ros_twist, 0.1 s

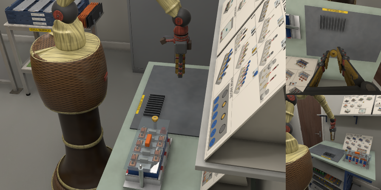R 613 -129 221, 0 0 -100, -9 100 0, 25. Base. Camera 707 -1544 1136, -16 79 -59, 99 16 -4

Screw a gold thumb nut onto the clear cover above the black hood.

twist: {linear: {x: -0.061, y: -0.282, z: 0.000}, angular: {x: -0.01, y: 0.02, z: 0.96}}
gripper: {position: 0.015}
cmd_vel: {linear: {x: 0.000, y: 0.000}, angular: {z: 0.00}}
